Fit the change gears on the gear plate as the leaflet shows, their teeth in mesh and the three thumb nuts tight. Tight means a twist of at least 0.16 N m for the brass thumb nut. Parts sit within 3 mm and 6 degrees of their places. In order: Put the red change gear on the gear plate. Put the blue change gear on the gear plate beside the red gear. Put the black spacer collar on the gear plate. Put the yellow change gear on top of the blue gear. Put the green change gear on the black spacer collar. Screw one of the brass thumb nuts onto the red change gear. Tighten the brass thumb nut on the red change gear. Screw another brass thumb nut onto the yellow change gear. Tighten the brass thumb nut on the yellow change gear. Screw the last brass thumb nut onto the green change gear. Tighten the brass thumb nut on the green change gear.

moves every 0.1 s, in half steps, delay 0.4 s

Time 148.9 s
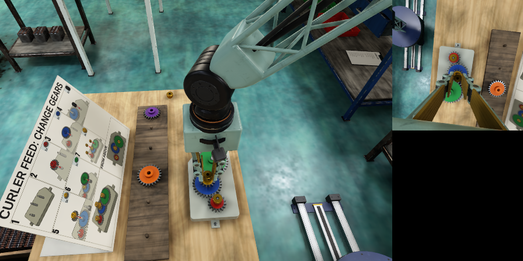C551 R509654340502600501400502506025e585485309

R499502502500582500500
R500502500500582500500
R500502500500580500500
R500502500500580500500
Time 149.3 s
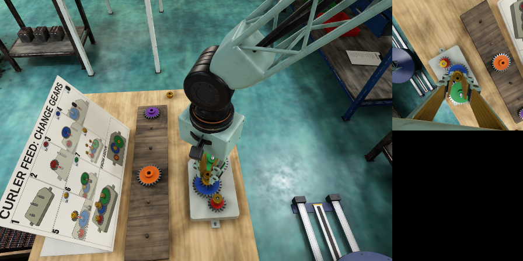C551 R509654340502600500422502563025e585485309

R499502502500582500500
R502502501500582500500
R500502500500582500500
R500502500500582500500
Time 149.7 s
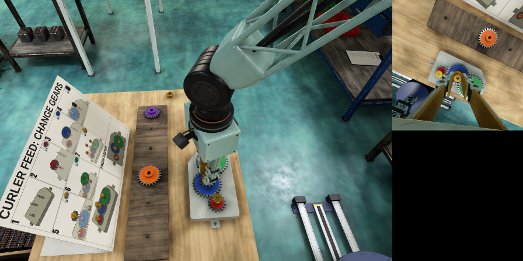C551 R508654340502600499466501594025e585485309

R500502500500582500500
R500502500500580500500
R500502500500580500500
R500502500500582500500
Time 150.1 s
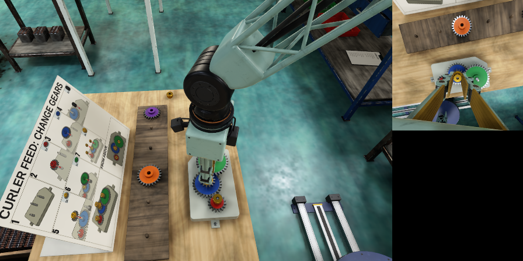C551 R508654340501600498535501594025e585485309

R500502500500582500500
R500502500500582500500
R500502500500582500500
R500502500500580500500
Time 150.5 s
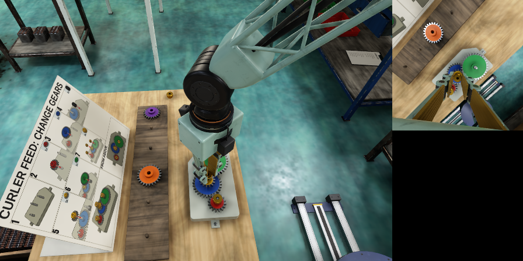C551 R508654341500600498578501563025e585485309

R500502500500580500500
R500502500500580500500
R500502500500582500500
R500502500500582500500
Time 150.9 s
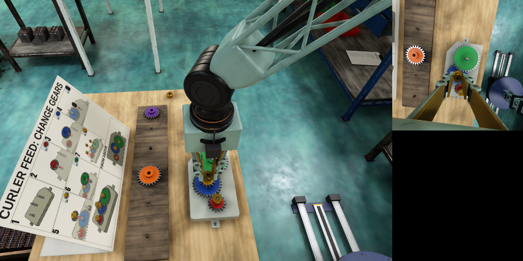C551 R508654341499600499600501497025e585485309

R500502500500582500500
R500502500500580500500
R500502500500580500500
R500502500500582500500
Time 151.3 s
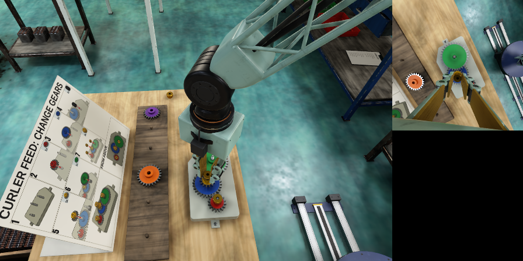C551 R509654341498600500584501446025e585485309

R500502500500580500500
R500502500500568500500
R500502500500552500500
R500502500500530500500
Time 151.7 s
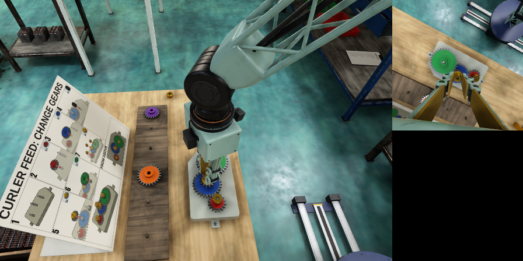C551 R509654341498600501530501405025e585485309

R500502500500510500500
hold
hold
hold
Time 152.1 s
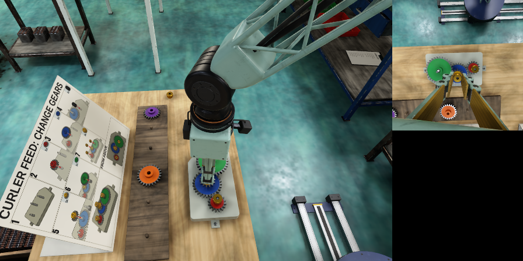C551 R509654341499600502484501401025e585485309

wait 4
R500502500500500500515
R500502500500500500512
hold
hold
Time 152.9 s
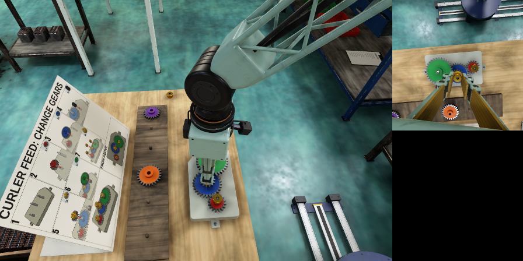C551 R509654341499600502482501402025e585485309

hold
hold
hold
hold
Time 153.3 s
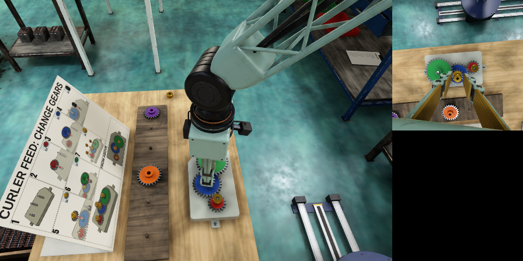C551 R509655341499600502482501402037e585485310

R500500500500478500500
R500500500500454500500
R500500500500436500500
R500500500500424500500
R500500500500418500500
R500500500500418500500
R500500500500418500500
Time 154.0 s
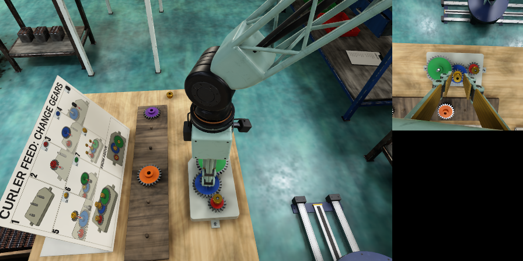C551 R509654341498600501498501400037e585485310

R500500500500418500500
R500500500500420500500
R500500500500420500500
R500500500500418500500
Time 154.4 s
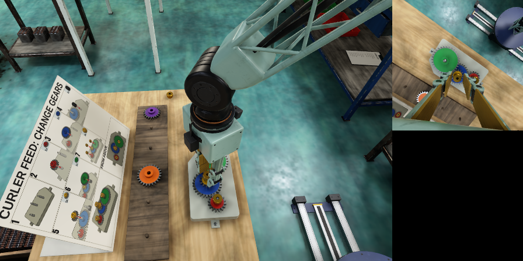C551 R509654341498600500555501416037e585485309

R500500500500418500500
R500500500500420500500
R500500500500418500500
R500500500500418500500
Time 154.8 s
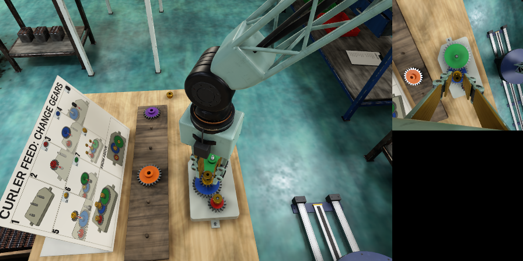C551 R509654341498600499590502457037e585485309

R500500500500420500500
R500500500500418500500
R500500500500418500500
R500500500500418500500
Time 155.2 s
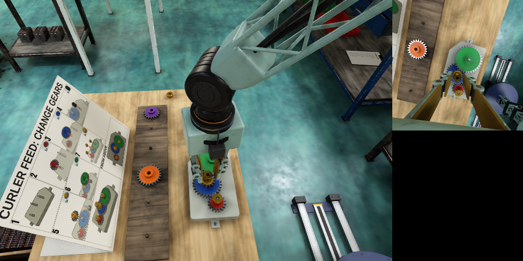C551 R508654341499600498597502525037e585485309

R500500500500420500500
R498500499500420500500
R498500499500420500500
R500500500500420500500
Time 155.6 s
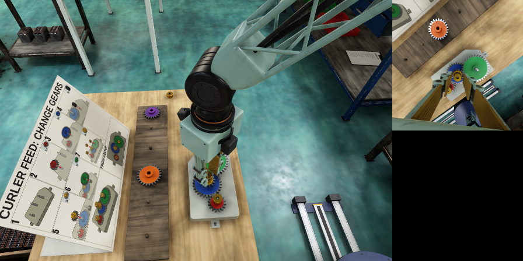C551 R508654340500600498569502572037e585485309

R502500501500418500500
R500500500500418500500
R499500502500418500500
R499500502500418500500
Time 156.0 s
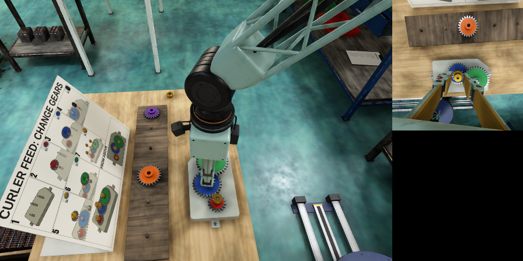C551 R508654340501600498507502600037e585485309

R500500500500420500500
R501500498500420500500
R500500500500420500500
R500500500500420500500
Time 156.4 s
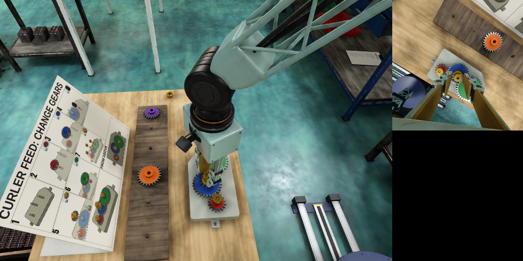C551 R509654340502600499454502589037e585485310

R500500500500418500500
R500500500500418500500
R500500500500418500500
R500500500500418500500
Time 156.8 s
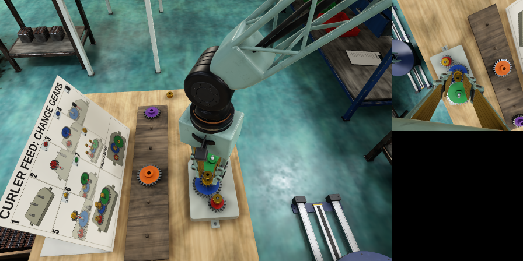C551 R509654340502600501408502539037e585485310

R500500500500420500500
R500500500500422500500
R500500500500432500500
R500500500500446500500
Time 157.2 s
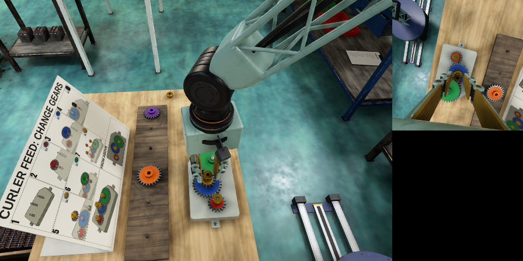C551 R509654340501600502403502478037e585485309

R500500500499470502500
hold
R502500501500500500500
hold
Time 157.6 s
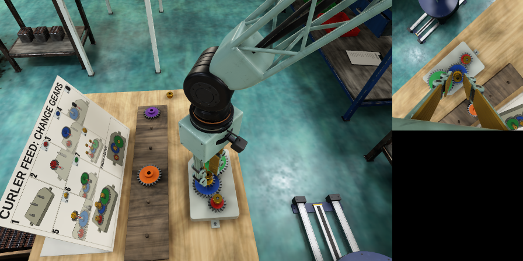C551 R509654340500600502427502432037e585485309

hold
R500500500500500500485
hold
hold
